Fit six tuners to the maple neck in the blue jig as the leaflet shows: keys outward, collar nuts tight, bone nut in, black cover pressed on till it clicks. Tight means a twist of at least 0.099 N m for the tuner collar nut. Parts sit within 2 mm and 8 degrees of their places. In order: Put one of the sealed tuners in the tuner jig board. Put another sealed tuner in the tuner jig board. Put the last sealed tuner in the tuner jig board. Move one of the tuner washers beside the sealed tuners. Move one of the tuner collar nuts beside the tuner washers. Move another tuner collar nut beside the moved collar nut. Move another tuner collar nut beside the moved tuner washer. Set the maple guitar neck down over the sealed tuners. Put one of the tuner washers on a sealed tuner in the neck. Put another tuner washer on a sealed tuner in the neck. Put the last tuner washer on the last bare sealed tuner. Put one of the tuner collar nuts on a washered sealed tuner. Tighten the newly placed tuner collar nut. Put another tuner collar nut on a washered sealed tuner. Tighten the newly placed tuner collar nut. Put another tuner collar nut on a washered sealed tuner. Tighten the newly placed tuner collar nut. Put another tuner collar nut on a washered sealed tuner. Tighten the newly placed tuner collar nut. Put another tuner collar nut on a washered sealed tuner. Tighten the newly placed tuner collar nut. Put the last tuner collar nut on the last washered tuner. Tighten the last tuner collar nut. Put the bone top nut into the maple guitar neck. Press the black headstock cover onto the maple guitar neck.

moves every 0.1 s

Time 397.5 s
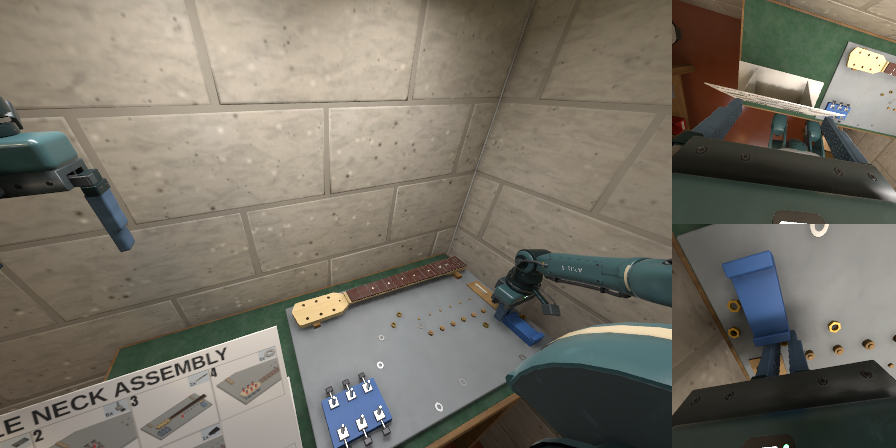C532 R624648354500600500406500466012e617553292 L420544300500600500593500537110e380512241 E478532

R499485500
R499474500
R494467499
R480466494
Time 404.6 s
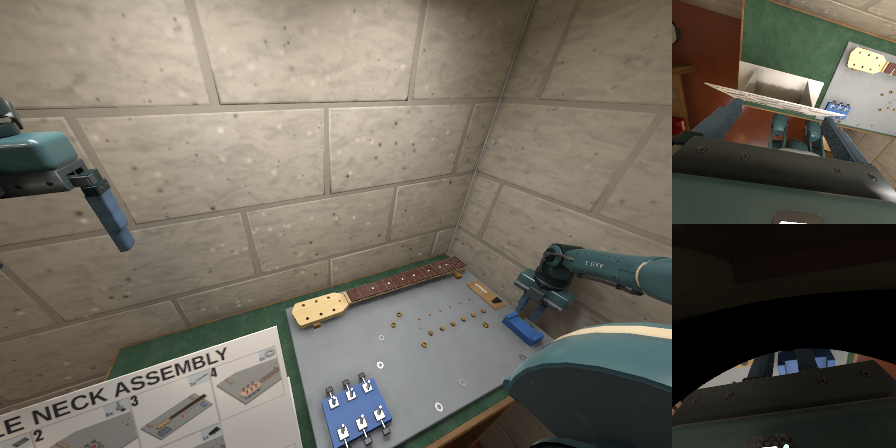C532 R641644353500600500542500409026e617554292 L420544300500600500593500537110e380512241 E478532

R499506502500500500496
R499506501
R500506500
R500506499
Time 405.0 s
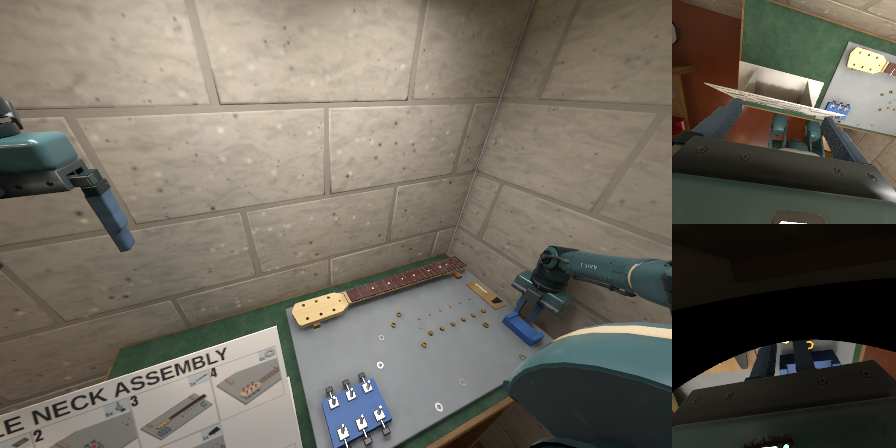C532 R640647354500600500542500409022e616556293 L420544300500600500593500537110e380512241 E478532

R500506500
R500505500
R500500500
hold
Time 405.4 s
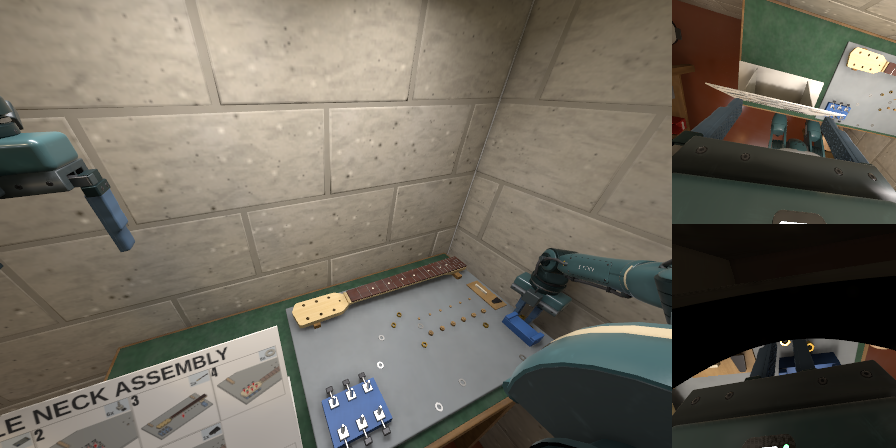C533 R642649353500600500543500410022e617557292 L422545298500600500593500538110e382513239 E478532

hold
hold
hold
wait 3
R500499500500500500487
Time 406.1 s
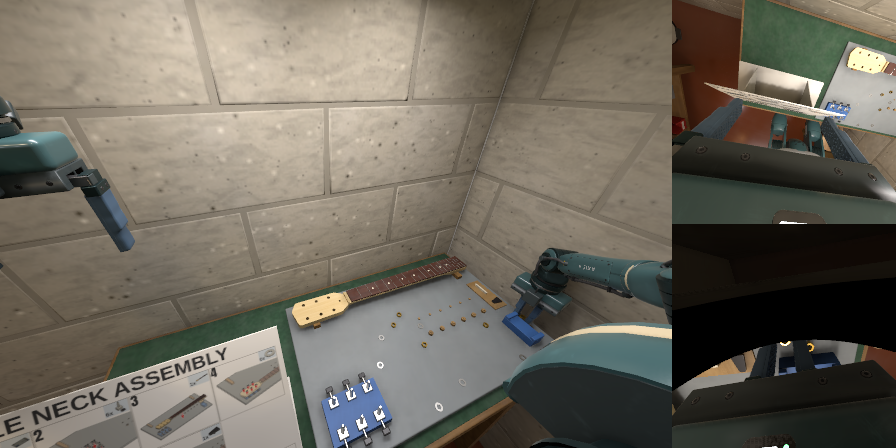C532 R640648354500600500542500409022e615557293 L420544300500600500593500537110e380512241 E478532

hold
hold
hold
R500500500500500500495
hold
R500500500500500500504
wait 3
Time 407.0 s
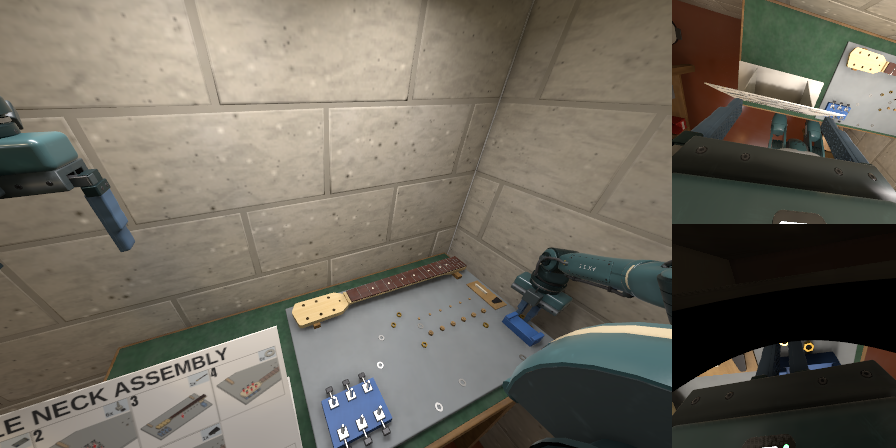C532 R640648354500600500542500409012e616556293 L420544300500600500593500537110e380512241 E478532

hold
R500500500500500500514
R500500500500500500510
hold
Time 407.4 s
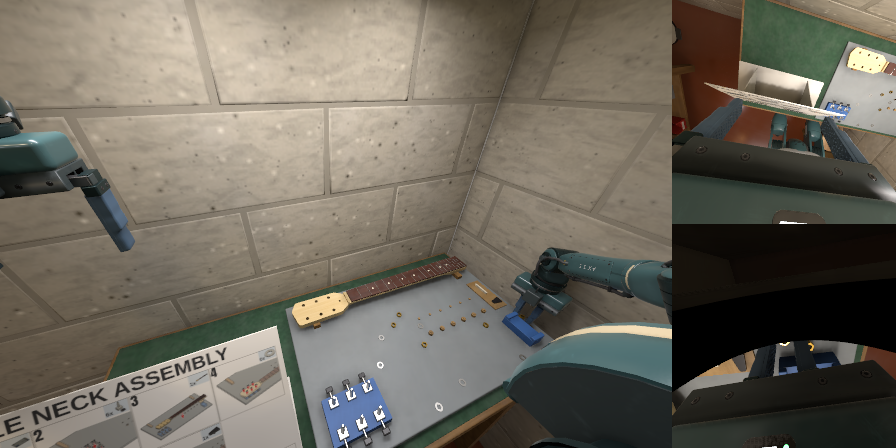C532 R640648354500600500542500409022e616556293 L420544300500600500593500537110e380512241 E478532

hold
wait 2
R500495500
R500491500
R500487500
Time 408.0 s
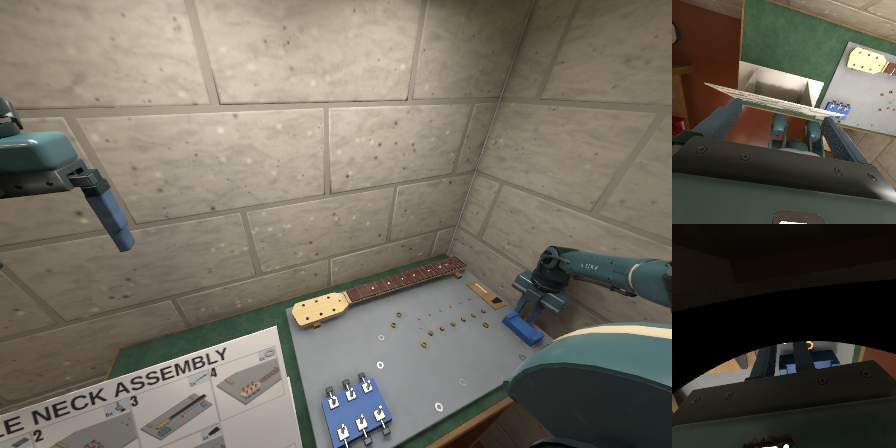C532 R640646354500600500542500409022e616555292 L420544300500600500593500537110e380512241 E478532

R500487499500500500505
R501494499
R500502500
R500504500500500500497
